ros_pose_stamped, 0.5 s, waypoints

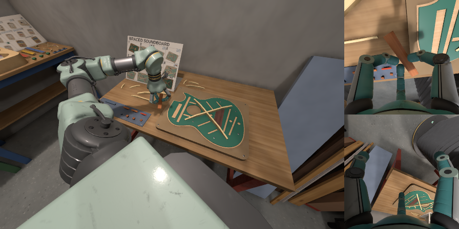R 332 -299 220, 0 0 -100, -35 94 0, 142, tips 0 -82 147, 71 41 147, -71 41 147. L 363 446 81, 5 0 -100, 68 -73 3, 17, tips 0 22 134, 11 -9 131, -10 -8 130. Base. Head 45 50. Camera 79 56 529, 45 46 -77, 71 -71 0
right_pose: {position: {x: 0.3321, y: -0.2990, z: 0.2199}, orientation: {x: -0.176, y: 0.984, z: 0.001, w: 0.001}}
right_gripper: {position: 0.1421}
right_thumb: {thumb_x: 0.0000, thumb_y: -0.0818, thumb_z: 0.1467}
right_index: {index_x: 0.0707, index_y: 0.0408, index_z: 0.1467}
right_middle: {middle_x: -0.0708, middle_y: 0.0408, middle_z: 0.1467}
left_pose: {position: {x: 0.3635, y: 0.4457, z: 0.0807}, orientation: {x: 0.929, y: 0.369, z: 0.022, w: 0.009}}
left_gripper: {position: 0.0168}
left_thumb: {thumb_x: 0.0000, thumb_y: 0.0225, thumb_z: 0.1336}
left_index: {index_x: 0.0111, index_y: -0.0085, index_z: 0.1306}
left_middle: {middle_x: -0.0095, middle_y: -0.0085, middle_z: 0.1301}
base: {forward: 0.0000, left: 0.0000, turn_left: 0.000}
head: {pan: 0.785, tilt: 0.870}

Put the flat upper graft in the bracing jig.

right_pose: {position: {x: 0.3323, y: -0.2999, z: 0.2195}, orientation: {x: -0.176, y: 0.984, z: 0.002, w: 0.000}}
right_index: {index_x: 0.0707, index_y: 0.0407, index_z: 0.1468}
right_middle: {middle_x: -0.0707, middle_y: 0.0407, middle_z: 0.1468}
left_pose: {position: {x: 0.4182, y: 0.3637, z: 0.0459}, orientation: {x: 0.981, y: 0.189, z: 0.030, w: 0.018}}
left_gripper: {position: 0.0020}
left_thumb: {thumb_x: 0.0000, thumb_y: 0.0166, thumb_z: 0.1300}
left_index: {index_x: 0.0106, index_y: -0.0061, index_z: 0.1294}
left_middle: {middle_x: -0.0092, middle_y: -0.0047, middle_z: 0.1292}
